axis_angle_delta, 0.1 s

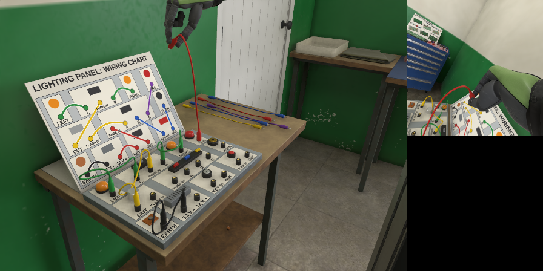R 489 -342 1180, 37 18 -91, 88 25 41, 0, tips 18 37 124, 16 59 126, 7 45 62, -10 43 55. Camera 559 436 1332, -16 -87 -47, -98 18 1

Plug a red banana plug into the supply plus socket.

position: -1.1 0.4 -0.6; rotation: 0.78 0.45 0.42 9.4; thumb: 0.1 1.4 -0.5; index: 0.2 -1.4 -0.5; middle: 0.0 0.0 0.0; ring: 0.0 -0.1 0.1
